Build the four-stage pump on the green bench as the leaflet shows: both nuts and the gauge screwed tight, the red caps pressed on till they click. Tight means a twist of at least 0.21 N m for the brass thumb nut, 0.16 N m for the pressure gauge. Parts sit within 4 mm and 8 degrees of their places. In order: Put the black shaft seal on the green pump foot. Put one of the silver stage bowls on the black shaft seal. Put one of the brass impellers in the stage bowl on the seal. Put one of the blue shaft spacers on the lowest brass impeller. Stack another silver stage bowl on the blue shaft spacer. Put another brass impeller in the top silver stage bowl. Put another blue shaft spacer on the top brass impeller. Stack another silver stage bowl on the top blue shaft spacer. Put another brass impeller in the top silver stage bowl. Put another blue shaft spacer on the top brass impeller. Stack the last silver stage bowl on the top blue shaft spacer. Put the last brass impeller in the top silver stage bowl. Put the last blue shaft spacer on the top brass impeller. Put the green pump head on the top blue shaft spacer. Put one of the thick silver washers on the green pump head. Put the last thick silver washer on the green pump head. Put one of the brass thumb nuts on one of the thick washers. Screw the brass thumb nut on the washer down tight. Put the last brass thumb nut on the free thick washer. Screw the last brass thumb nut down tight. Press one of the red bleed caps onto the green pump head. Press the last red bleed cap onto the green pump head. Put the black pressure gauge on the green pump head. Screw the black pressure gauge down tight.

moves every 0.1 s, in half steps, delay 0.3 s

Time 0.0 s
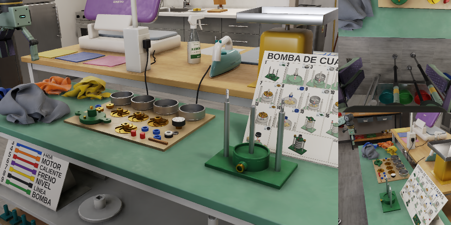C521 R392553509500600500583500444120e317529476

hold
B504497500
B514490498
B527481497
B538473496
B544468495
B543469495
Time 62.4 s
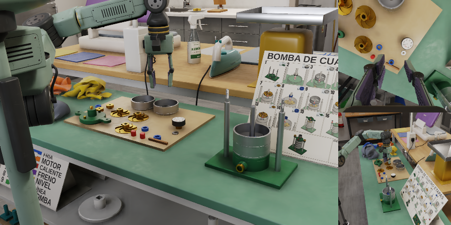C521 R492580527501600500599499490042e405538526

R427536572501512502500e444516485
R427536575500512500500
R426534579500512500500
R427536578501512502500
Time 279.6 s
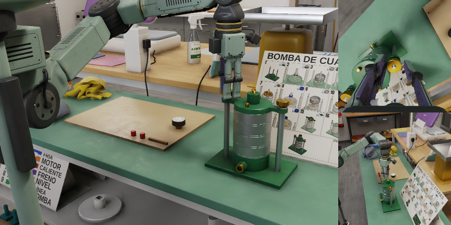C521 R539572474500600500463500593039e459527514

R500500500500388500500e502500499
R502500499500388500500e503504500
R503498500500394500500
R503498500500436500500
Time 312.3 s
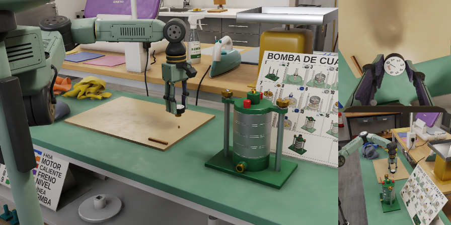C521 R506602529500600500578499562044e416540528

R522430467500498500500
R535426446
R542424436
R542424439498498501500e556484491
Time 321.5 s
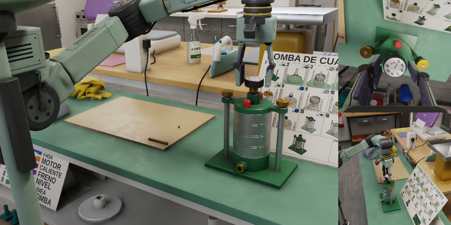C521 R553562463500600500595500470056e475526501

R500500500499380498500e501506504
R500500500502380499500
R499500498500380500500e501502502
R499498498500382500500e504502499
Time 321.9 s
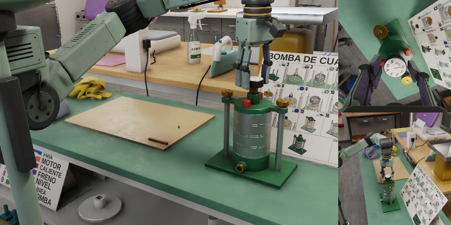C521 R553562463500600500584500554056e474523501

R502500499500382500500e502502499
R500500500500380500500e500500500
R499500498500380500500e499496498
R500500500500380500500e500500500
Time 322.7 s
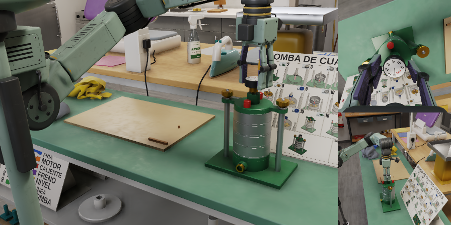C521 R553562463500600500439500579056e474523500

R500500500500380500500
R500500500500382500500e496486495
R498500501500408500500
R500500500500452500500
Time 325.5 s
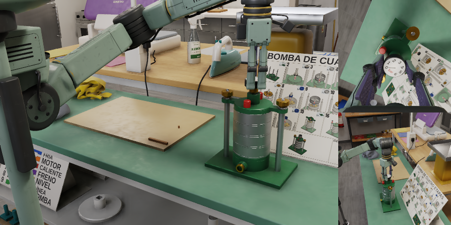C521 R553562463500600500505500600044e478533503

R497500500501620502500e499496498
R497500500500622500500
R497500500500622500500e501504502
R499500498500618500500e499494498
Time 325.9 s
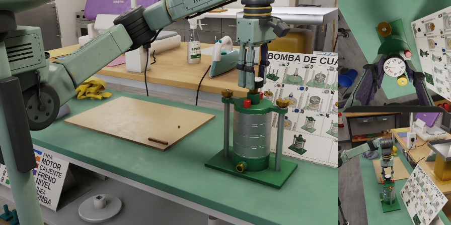C521 R553562463500600500581500558044e478534503

R499502498500620500500
R497502500500622500500
R497502500500622500500e498498501
R499502498500620500500e494490500
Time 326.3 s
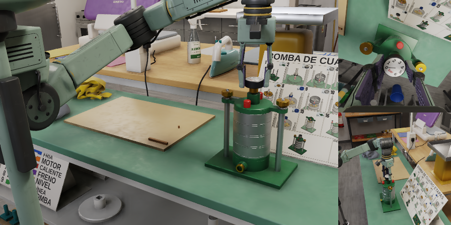C521 R553562463500600500593500464044e478533502

R499502498500620500500
R500502500500620500500
R500502500500594500500
R500502500500550500500
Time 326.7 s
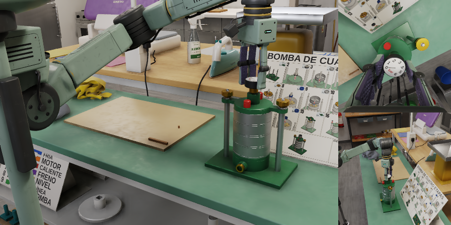C521 R553562463500600500530500404044e478533503

hold
hold
hold
R500502500500500500514
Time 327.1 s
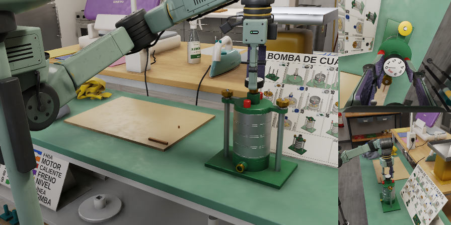C521 R553562463500600500466500406044e479535503

R500502500500500500512
R500500500
hold
hold
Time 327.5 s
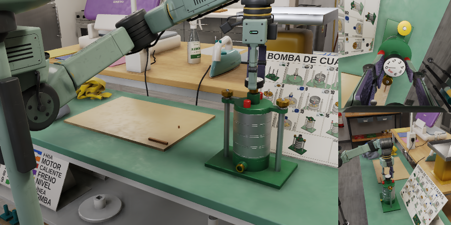C521 R553562463500600500465500406044e479535503

hold
R500500500500472500500
R500502500500426500500
R500500500500392500500
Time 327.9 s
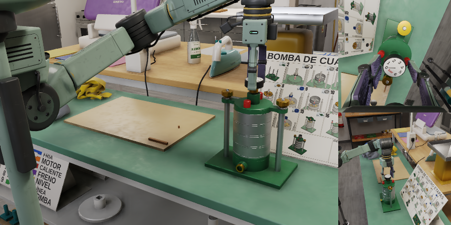C521 R553562463500600500465500406056e479536503

R499500498500380500500
R499498498500378500500
R500500500500380500500
R500500500500380500500
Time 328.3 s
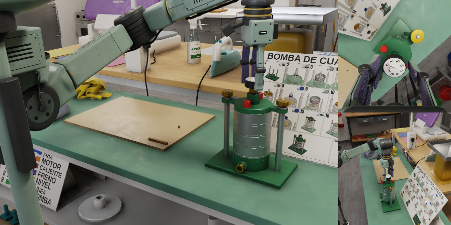C521 R553563463500600500511500401056e478533503

R500500500500380500500
R500498500500380500500
R500500503502382499500
R500500503502378499500e487480498
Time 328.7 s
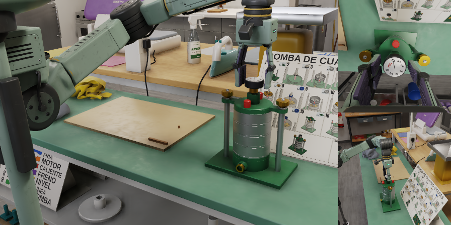C521 R553563463500600500590500456056e476529502

R500500500499380498500e494492500
R500500500499382498500e497496500
R500500500500380500500e501502502
R500498500500380500500e500500500
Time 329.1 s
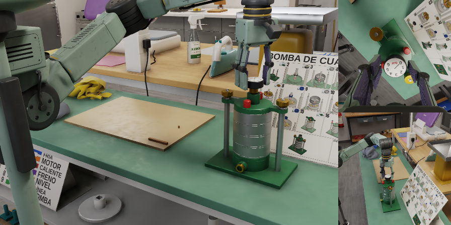C521 R553562463500600501591500542056e474523501

R500500500500380500500e501504502
R500500500500378500500
R499500498500378500500e501502502
R499498498500380500500
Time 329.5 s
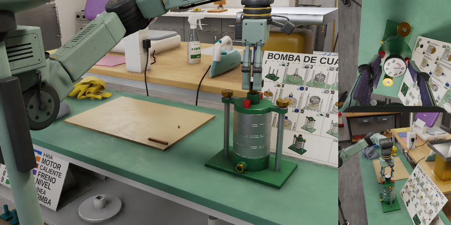C521 R553562463500600500525500597056e474523501

R499500498500382500500e501504502
R500500500500380500500e500502500
R500500500500380500500e501506502
R498500501500380500500e500500500
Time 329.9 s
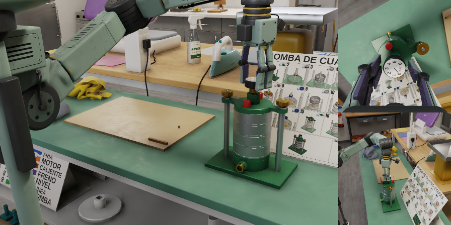C521 R553562463500600500449500586056e473523501

R500500500500378500500e500498500
R500500500500380500500e500500500
R500500500500378500500
R501500502500408500500
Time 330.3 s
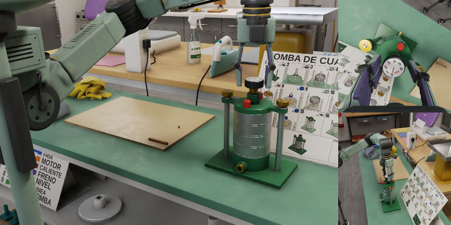C521 R553562463500600500400500505056e474523501

R501498502500454500500
R500500500500486500480
hold
hold
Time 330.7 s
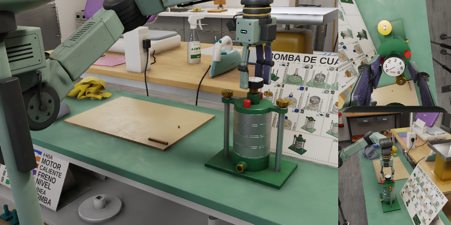C521 R553562463500600500424500435056e473521500

hold
hold
hold
hold
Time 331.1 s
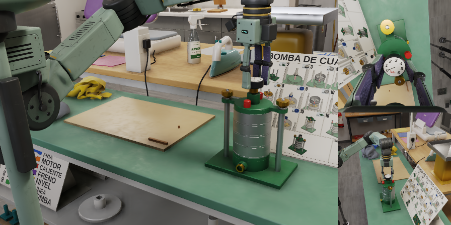C521 R553562463500600500425500434045e472521500

hold
R499500498500528500500
R499500498500576500500e511524509
R499500498500610500500
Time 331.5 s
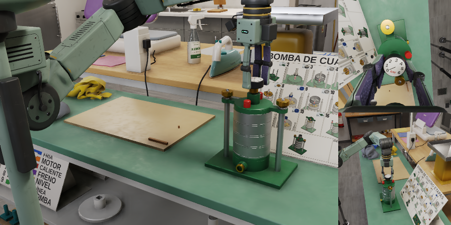C521 R553562463500600500425500434044e472521500

R499500498500620500500
R499500498501622502500
R497500497501620502500
R496500498498622501500
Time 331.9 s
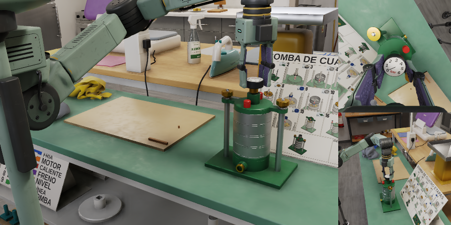C521 R553562464500600500401500485044e474524501

R496500498500624503500
R496500498501620502500e515530502
R496500498500622503500e510522502
R496502498500622503500e502500499
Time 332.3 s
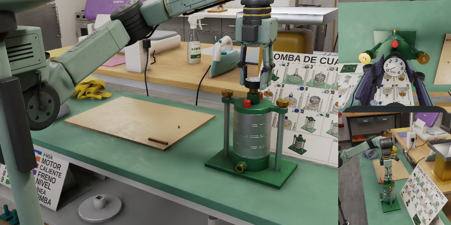C521 R553562463501600500426500567044e476529502

R496502498501622502500
R496500498501622502500e502498499
R496500501501624502500e499494498
R496500501501622502500
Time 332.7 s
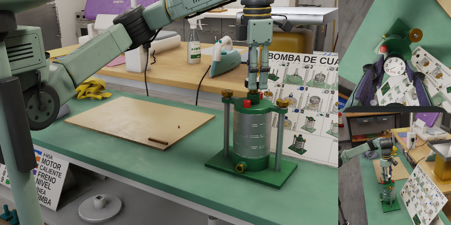C521 R553562463501600500505500600044e478533503

R497500500501622502500e500498497
R497500500503622500500e499494498
R497500500503620500500
R497500500503620500500e500500500
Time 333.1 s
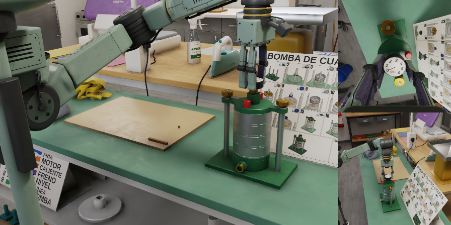C521 R553562463500600499581500559044e478533503

R497500500500624500500e497494500
R497500500500624500500
R497500500500622500500e498498501
R497500500500620500500e497494500
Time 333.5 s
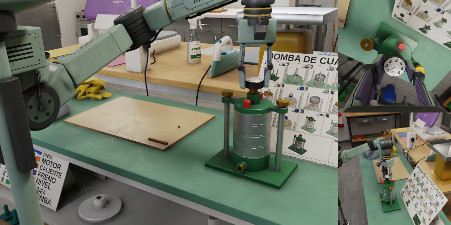C521 R553563463500600500597500475044e478533503

R500500500500622500500
R500500500500622500500
R500500500500622500500
R500500500500596500500
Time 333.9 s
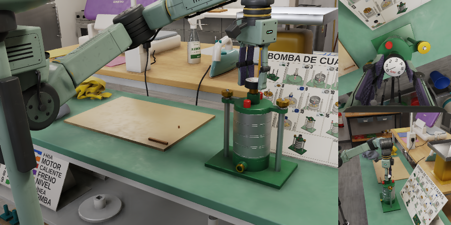C521 R553563463500600500542500409044e478532503

R500500500500546500500
R500500500500512500500
hold
hold
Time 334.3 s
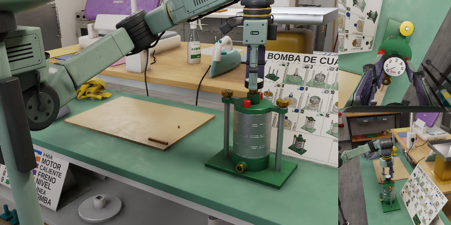C521 R553563463500600500468500405044e479536503

R500500500500500500515
R500500500500500500512
hold
hold
R500500500
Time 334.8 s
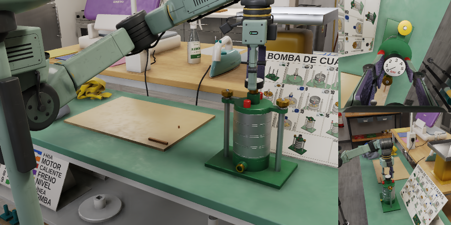C521 R553563463500600500466500406045e480536503

hold
R500500500500474500500
R500500500500428500500
R500500500500394500500
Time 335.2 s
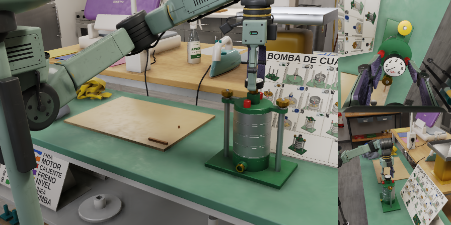C521 R553563463500600500466500406056e480536503

R500500500500386500500
R500500500500382500500
R500500500500384500500
R500500500500384500500
